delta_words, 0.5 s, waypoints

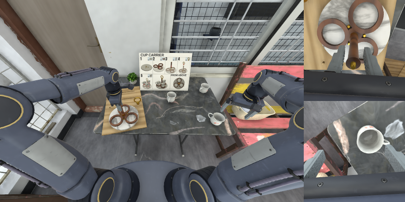R 454 460 322, 0 100 0, -91 0 41, 110. L -191 479 383, 0 100 1, 11 1 -99, 33. Base. Head 0 48. Camera 897, 0 75 67, 100 0 0

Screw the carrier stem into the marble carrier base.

R right 0 L up 1 away 1 cw 1 close 33 B500501500 E501500
